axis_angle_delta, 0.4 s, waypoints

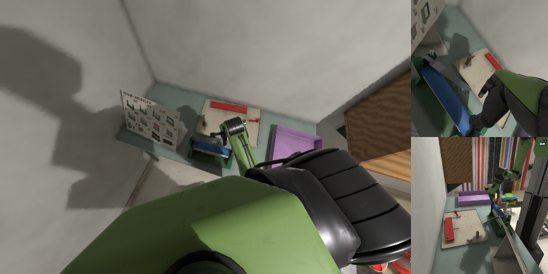R 382 -205 230, -27 2 -96, 94 -22 -27, 28, tips 15 16 125, 15 75 125, 6 43 75, -10 40 66. Base. Camera 110 -18 905, 42 -13 -90, -29 -96 0

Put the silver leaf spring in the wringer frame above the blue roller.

position: 6.4 4.5 -1.3; rotation: -0.06 0.11 0.99 24.2; gripper: 1.9; thumb: 0.0 0.8 -0.1; index: 0.0 -0.7 -0.1; middle: 0.0 0.0 -0.1; ring: 0.0 0.0 0.0
base: 0.0 0.0 0.0
